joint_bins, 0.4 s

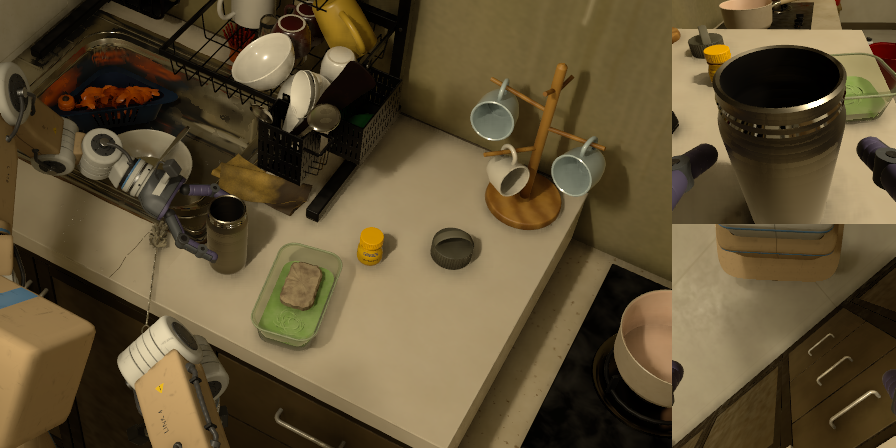R joints 129 -13 -88 89 -84 35 105, 283 28 968, 0 0 -100, 0 100 0, 126, tips 0 -74 146, 0 74 147. L joints -15 120 -50 104 55 25 -173, 414 465 927, 75 -54 -38, -59 -81 0, 91, tips 0 56 146, 0 -52 146. Torso joints 387. Camera 163 -706 2340, 23 61 -76, 96 -28 7

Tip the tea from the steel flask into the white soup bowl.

128 128 128 128 128 128 128 255 128 128 128 128 128 128 128 128 128 128 128 128 128 159 128 124 128 128 132 128 128
